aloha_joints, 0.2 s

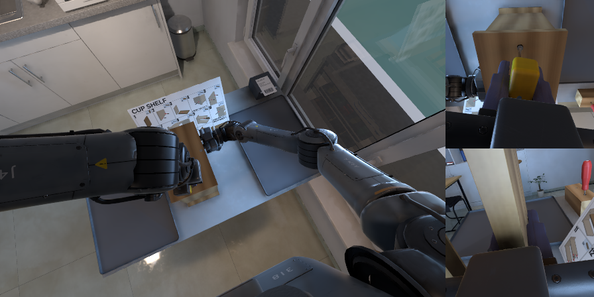R joints 42 20 -84 47 -8 62 37, 506 11 220, 3 100 1, 100 -3 0, 20. L joints 123 9 -120 126 -53 14 8, 328 33 428, 0 0 -100, 24 97 0, 26. Torso joints 658. Base. Camera 209 -21 963, 30 -13 -94, -40 -92 0
[2.145, 0.165, -2.088, 2.201, -0.923, 0.237, 0.146, 0.27, 0.737, 0.345, -1.473, 0.812, -0.131, 1.085, 0.652, 0.22, 0.658, 0.000, 0.000, 0.000]

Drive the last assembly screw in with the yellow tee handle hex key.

[2.101, 0.186, -2.046, 2.193, -0.982, 0.225, 0.591, 0.00, 0.741, 0.344, -1.479, 0.812, -0.135, 1.086, 0.653, 0.00, 0.658, 0.000, 0.000, 0.000]
